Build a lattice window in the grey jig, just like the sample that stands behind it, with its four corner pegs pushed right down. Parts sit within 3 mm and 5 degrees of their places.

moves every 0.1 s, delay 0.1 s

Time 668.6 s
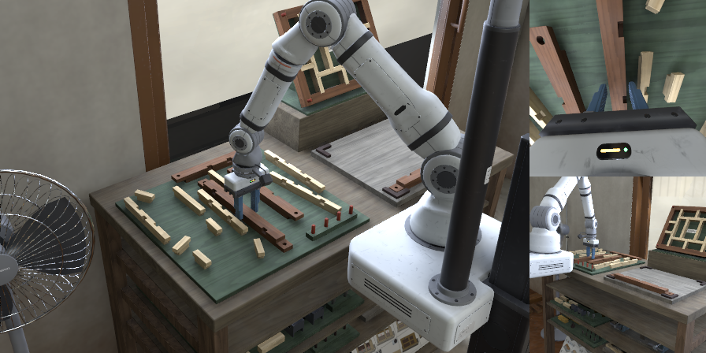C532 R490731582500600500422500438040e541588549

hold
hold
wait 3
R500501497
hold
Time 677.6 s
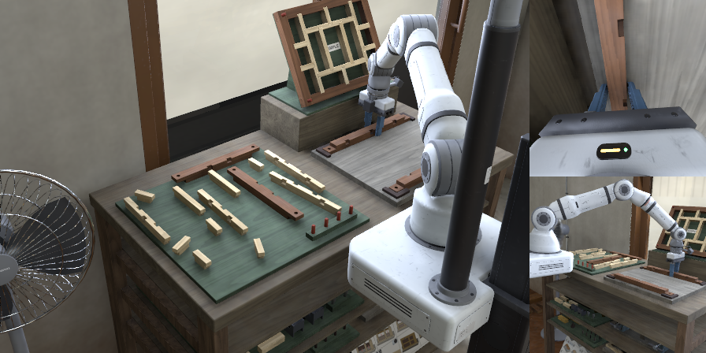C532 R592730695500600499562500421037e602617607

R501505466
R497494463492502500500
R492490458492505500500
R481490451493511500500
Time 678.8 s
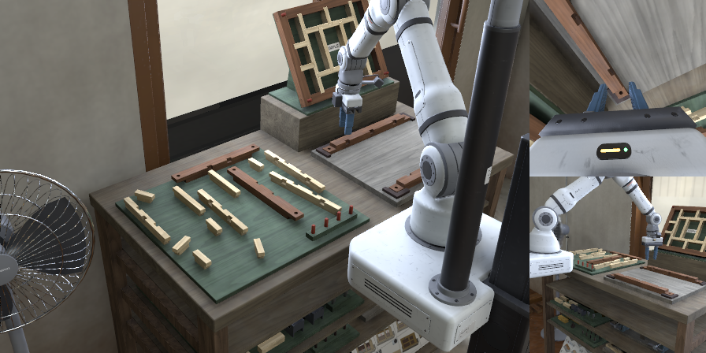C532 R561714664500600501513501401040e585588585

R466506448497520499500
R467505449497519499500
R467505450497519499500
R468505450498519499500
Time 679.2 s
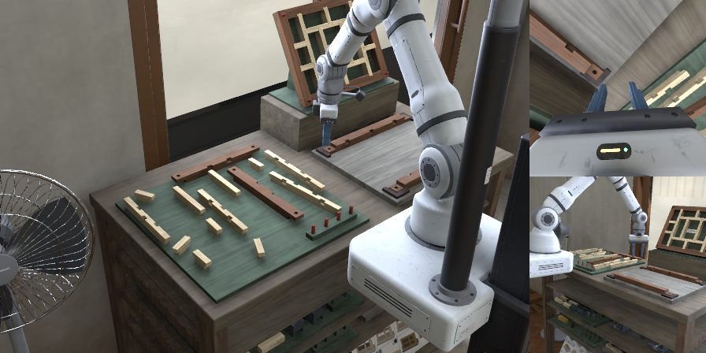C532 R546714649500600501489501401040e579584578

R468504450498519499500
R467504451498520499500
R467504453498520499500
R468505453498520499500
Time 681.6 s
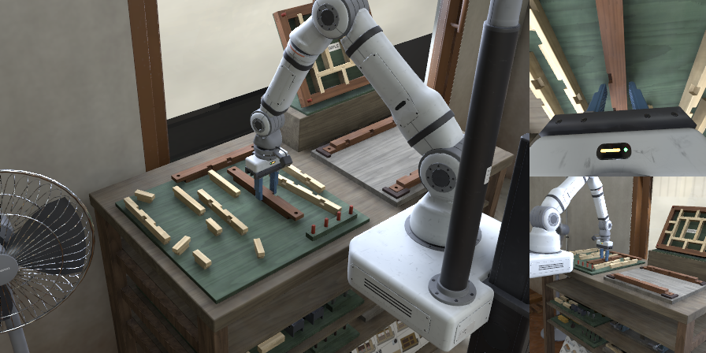C532 R503731604500600501422500438040e549589562

hold
hold
R505502495
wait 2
R505502494499500499460
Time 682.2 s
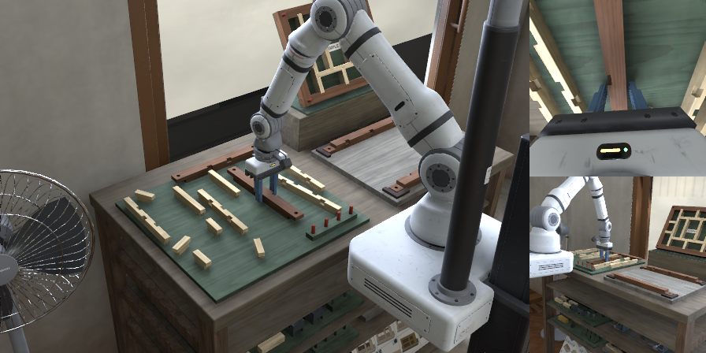C532 R503732604500600501422500438040e548590562

hold
hold
hold
hold
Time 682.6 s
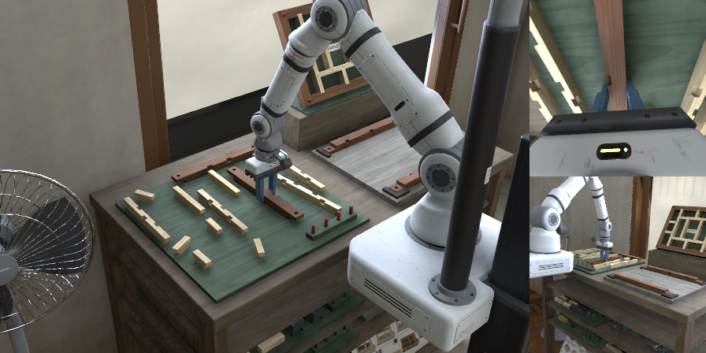C532 R503732604500600500422500438030e549590562

hold
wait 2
R505495495
R505486495
R508475495
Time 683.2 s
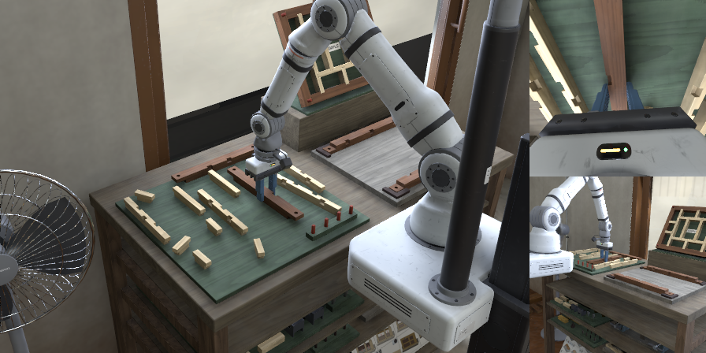C532 R503731604500600500422500438029e549589562

R513469497
R527471504
R542477510
R551486514
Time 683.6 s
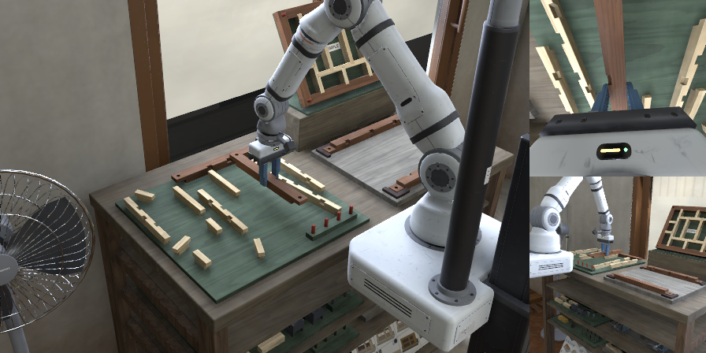C532 R507719606499600501422500438029e557581558

R553493515
R553498516
R553500517
R553501518
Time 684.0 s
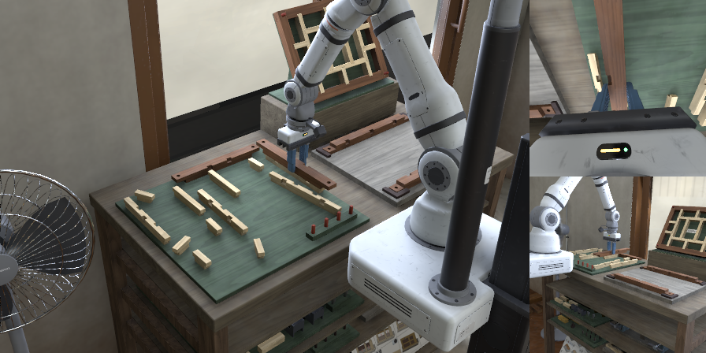C532 R527714614500600500422500438029e569576561

R552501519500500500500
R551501520
R551501520501500500500
R551502520
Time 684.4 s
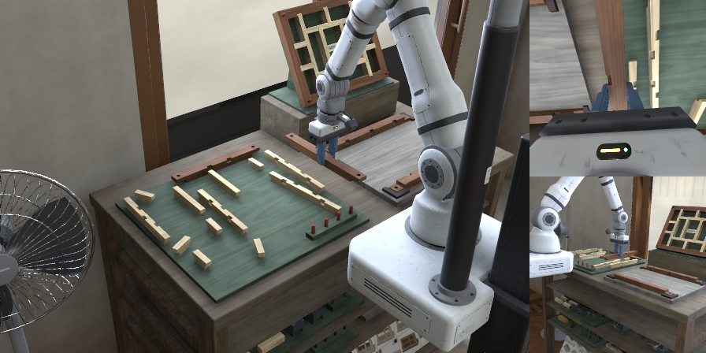C532 R548714624500600500422500438029e580575566

R550503520
R545505519500501500500
R538508516
R527512510
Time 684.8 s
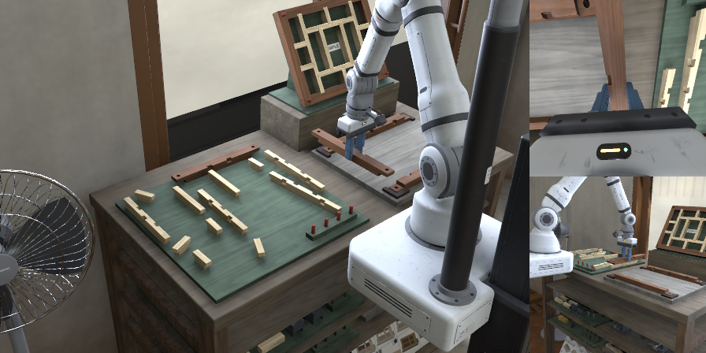C532 R568716632500600501421500438029e590576572

R516516505
R507514502
R503511500
R501505499
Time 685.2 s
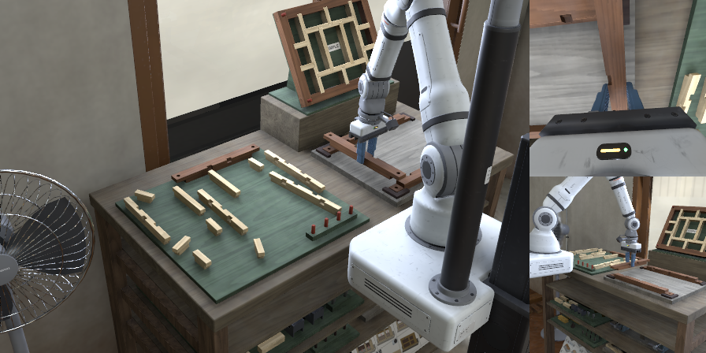C532 R576721636500600501421500439029e593580577

hold
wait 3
R501500499
R501501499
R501503499
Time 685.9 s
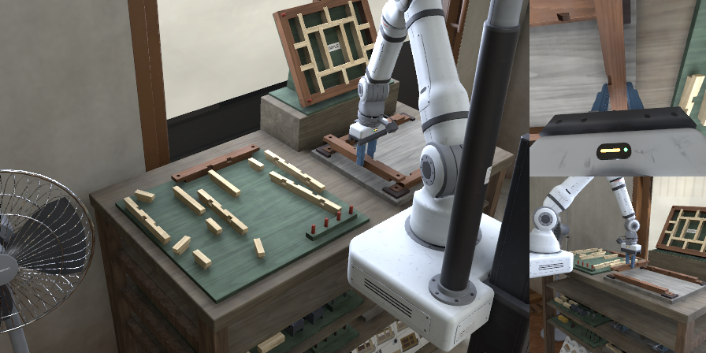C532 R576723636500600501421501439029e593581578

R501505499
R500506500
R500505500501500501500
R500504499
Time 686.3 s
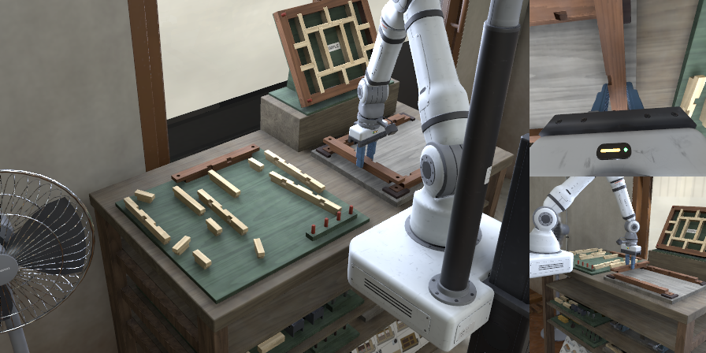C532 R576724636500600501421501439029e592582580

R501504498501500501500
R501504499
R502504499
hold
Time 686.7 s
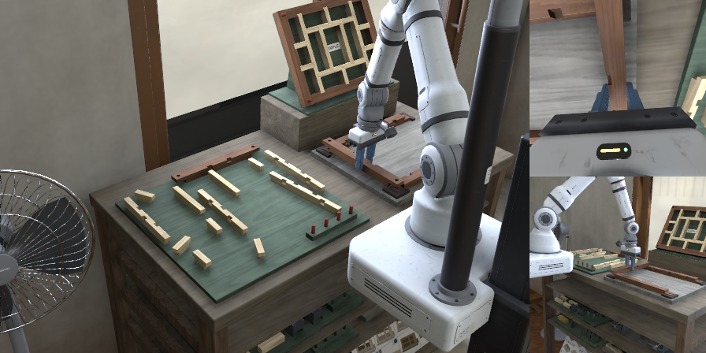C532 R575726636500600502421501439029e592583580

R502501498
R502501498
R502502498499500500500
R502502499
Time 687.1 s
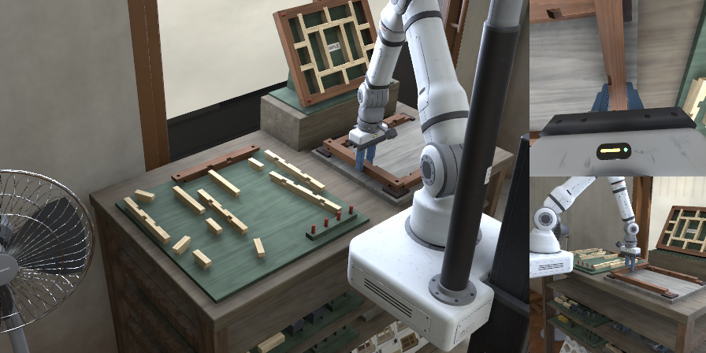C532 R576727635500600502421501439029e592583581

R502502500
R502503500
R501504499
R501505499
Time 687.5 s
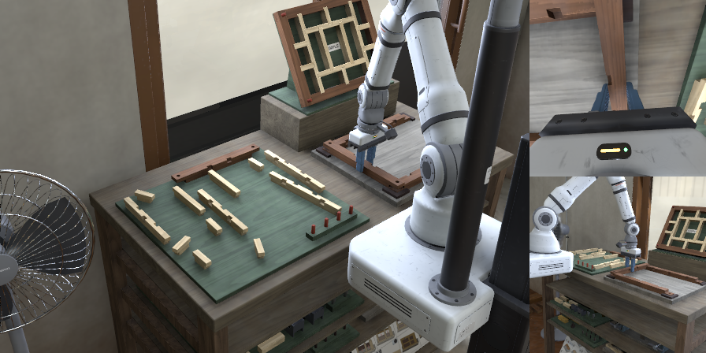C532 R576728636500600501421501439029e592584582

R500505499
R501504499
R501502499
hold
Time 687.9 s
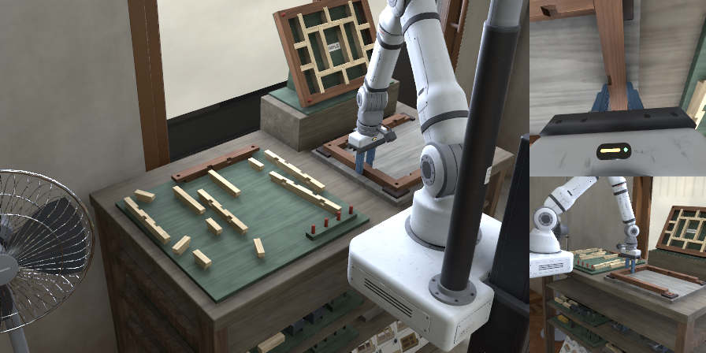C532 R576730636500600501421501439029e591585583

hold
R501501499500500500515
R501501499500500500507
hold
hold
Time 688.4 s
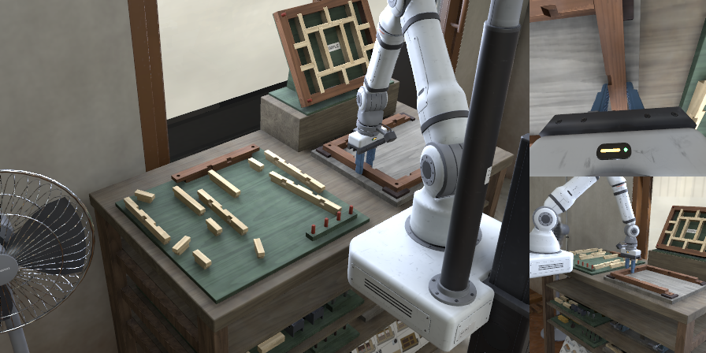C532 R576730636501600501421501439034e591585583

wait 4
R502501499
hold
hold
hold
R501492499500500501503
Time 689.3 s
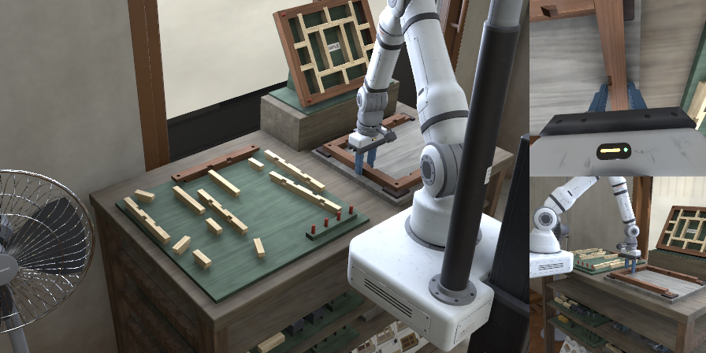C532 R576730636501600501421501439036e591585583

R500483499500499501500
R495474499500497501500
R486470500500494500500
R473473503500488500500
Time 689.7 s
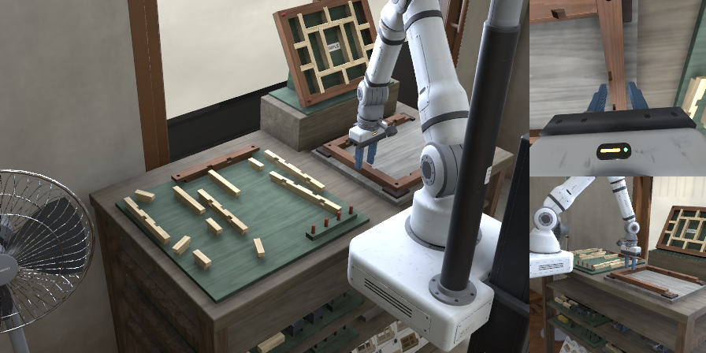C532 R575724636500600501422501437039e592581579

R462480504500483500500
R457489503499481501500
R456495501499481501500
R457499500499480500500
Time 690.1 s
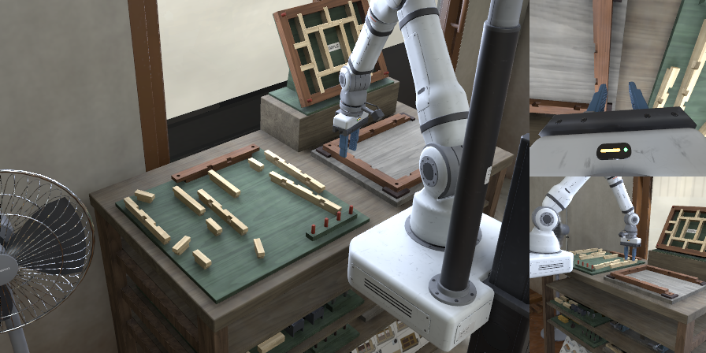C532 R561715637500600501437501422039e586578573

R458502499499480500500
R459503497498481500500
R460504496498481500500
R461505494498481499500
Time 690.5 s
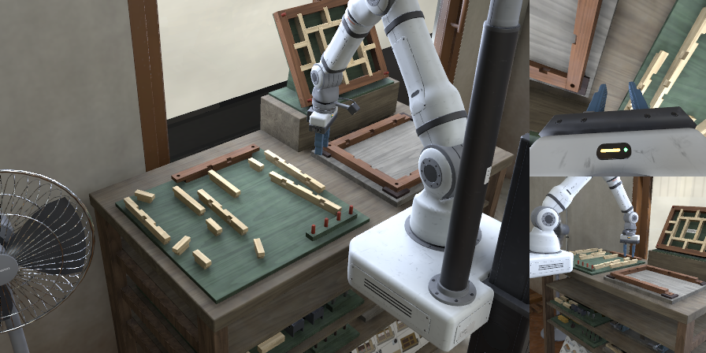C532 R541714639500600500461500408039e576581574

R463507493497481499500
R464509491497481499500
R466510489496481499500
R467511487496481498500
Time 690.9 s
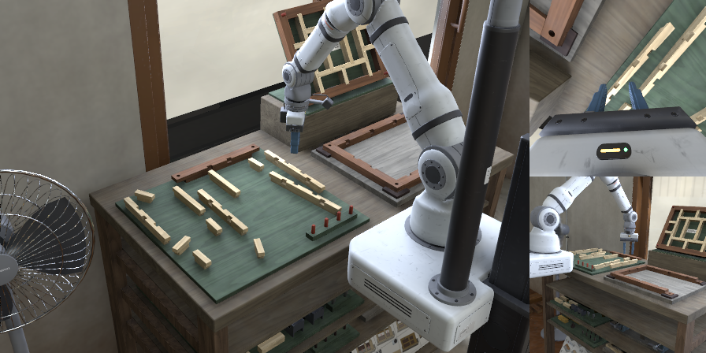C532 R523714641500600500488500401039e567587574

R469513485496481497500
R472516484495481497500
R474518482494480496500
R477521479493481496500
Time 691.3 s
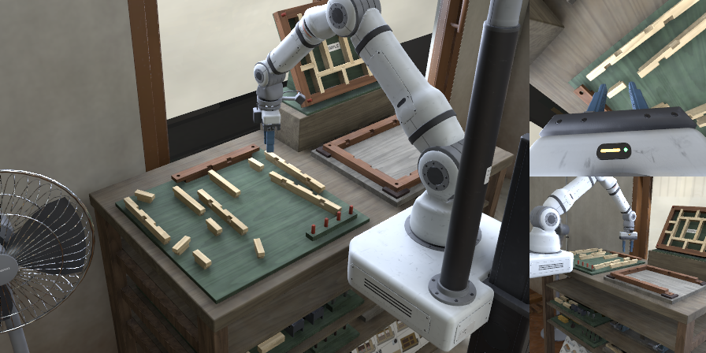C532 R503715643500600500516500401039e557594575

R480525476493481495500
R484527474492481494500
R488529471491481493500
R494534469491483492500
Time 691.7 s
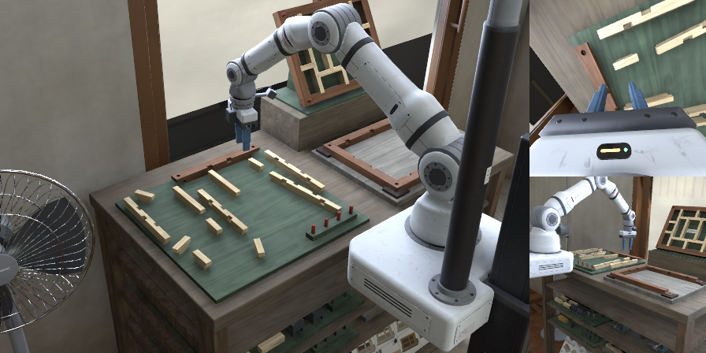C532 R484715645500600500543500410039e547604576

R502537468491486492500
R516543465491491492500
R530547462491496492500
R538544460
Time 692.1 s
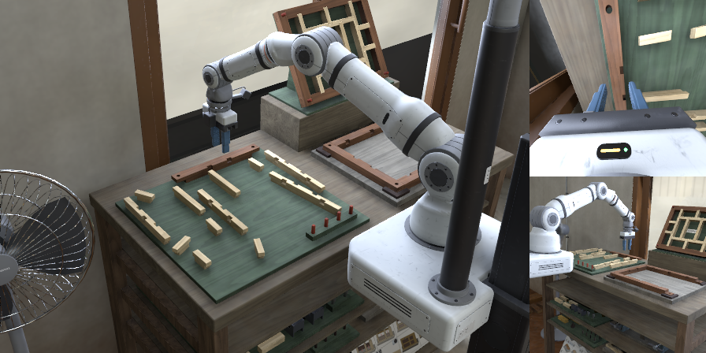C532 R470719647500600500561500421039e539617578

R539538460
R539533460
hold
hold
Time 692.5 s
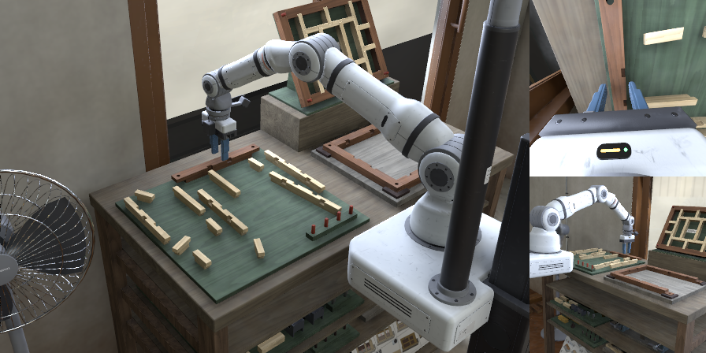C532 R470725647500600500562500421039e538620579

hold
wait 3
R539526460
hold
hold
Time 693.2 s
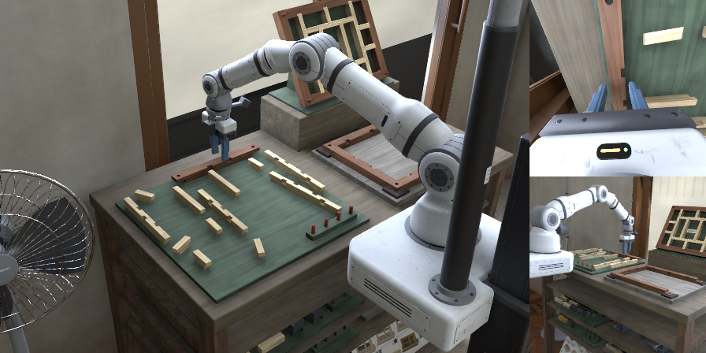C532 R470725647500600499562500421039e538620579

R539527461
R539528461
R539531461492499491500
R539534460
R539539460
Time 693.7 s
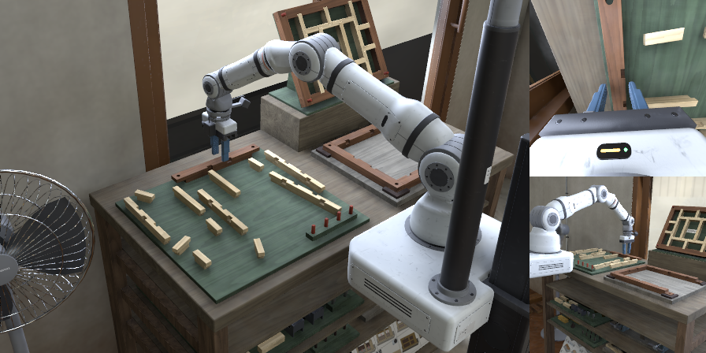C532 R470726647500600500562500422039e538620579

R539542460
R540542460
R540538460
R540533460
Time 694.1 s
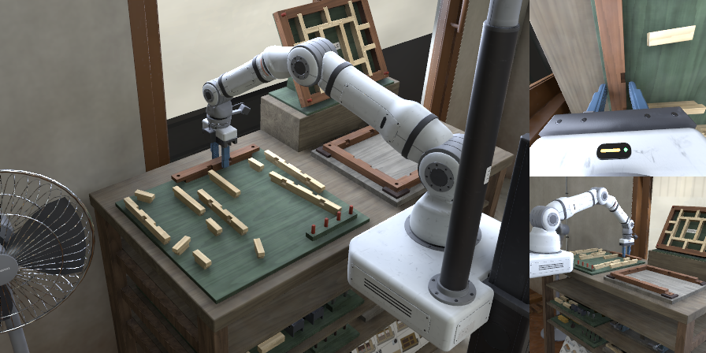C532 R470731646500600500562500422039e537623579

hold
hold
hold
R539528460491500491460
hold
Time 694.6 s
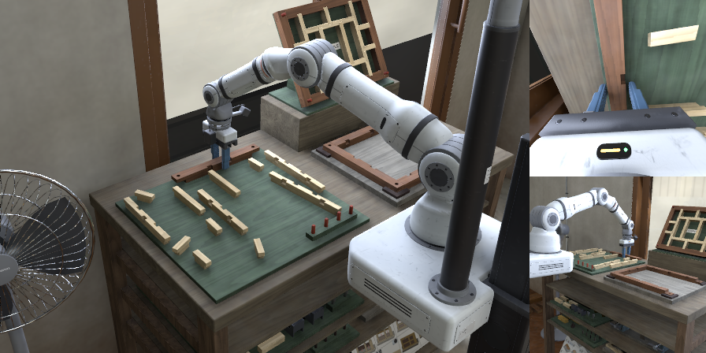C532 R470732646500600500562500422039e537624580

hold
hold
R540527460492500491500
hold
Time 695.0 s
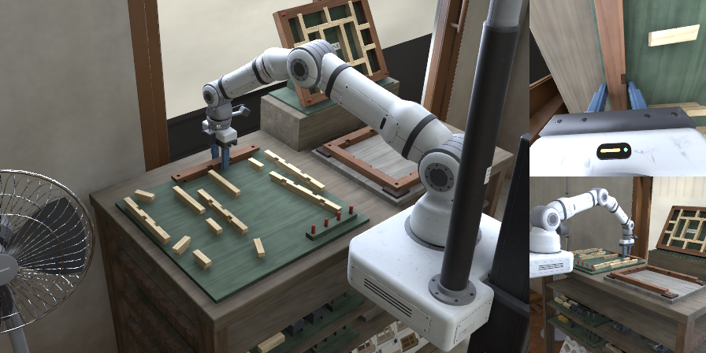C532 R470732646500600500562500422034e537624580

hold
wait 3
R539520460
R539511461
R541499461492501491500
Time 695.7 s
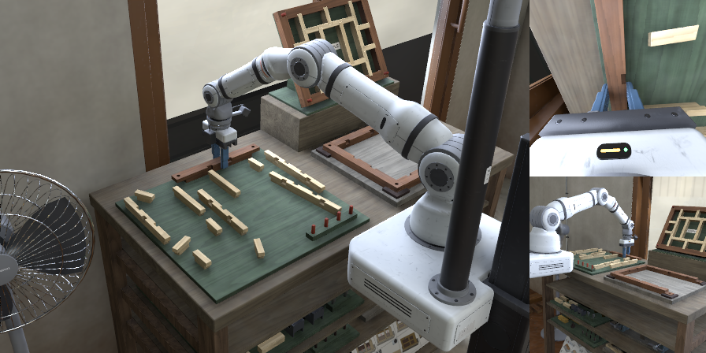C532 R470731647500600500562500422029e537624580

R547493462491502491500
R560494462492506491500
R572501463493510492500
R578508465493513493500
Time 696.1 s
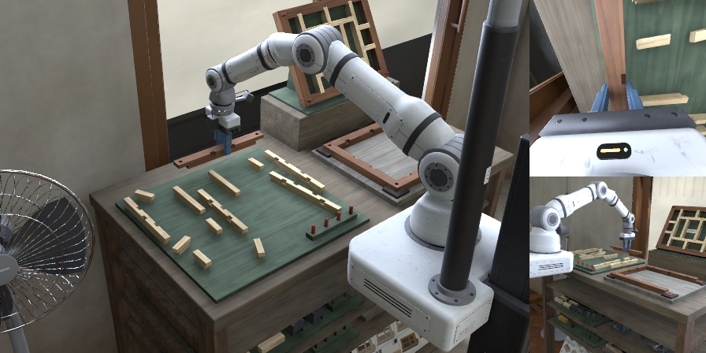C532 R475719646500600500559500419029e541613578

R579512467493513494500
R577515470493513494500
R575516472494513494500
R572517475494514495500
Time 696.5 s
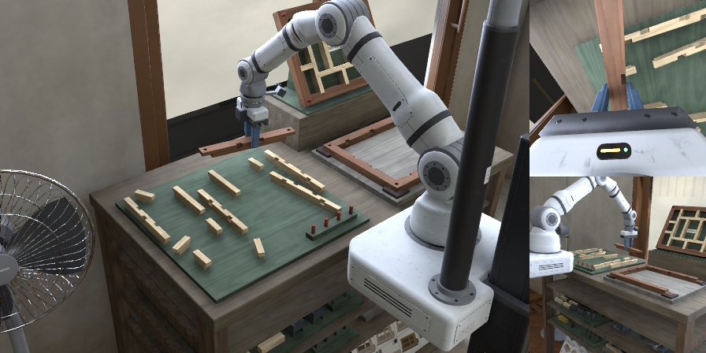C532 R496713646499600501543502410029e554597576

R569514479495514496500
R567511482496513497500
R565509485497513497500
R564508488497514498500
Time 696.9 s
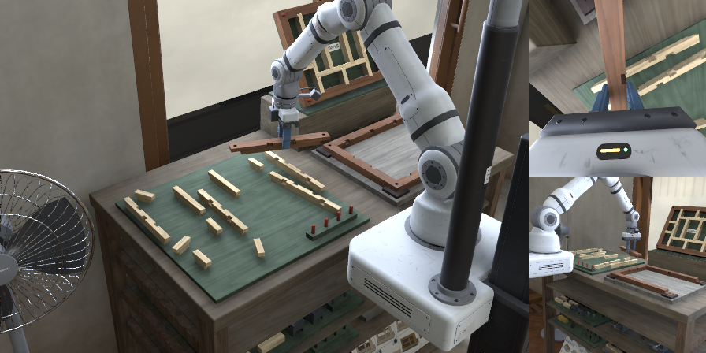C532 R523714646499600501522501402029e569587576

R562507491497514498500
R561505493497513499500
R559504495498513499500
R559504499498513499500
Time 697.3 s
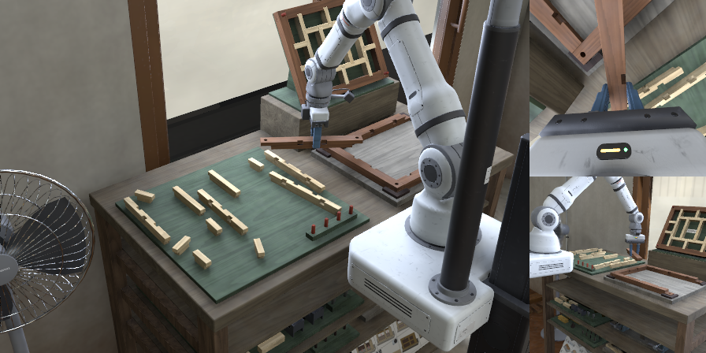C532 R543714648500600501504501400029e577584578

R558503502498513499500
R557502505499513500500
R555501507499514500500
R555501510499514500500
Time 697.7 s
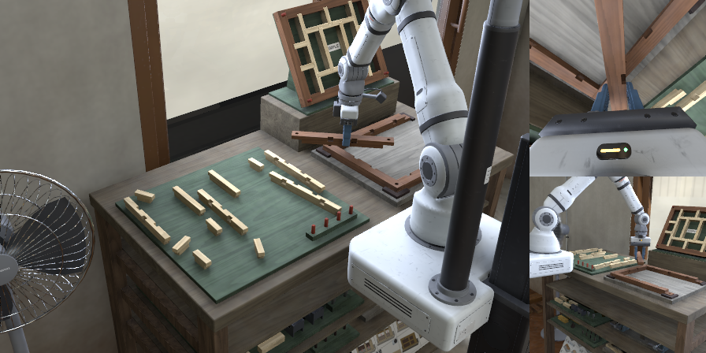C532 R566714652500600500485500401029e589583580

R554501513500513500500
R553500515501513500500
R553499517501513500500
R553499519500513500500
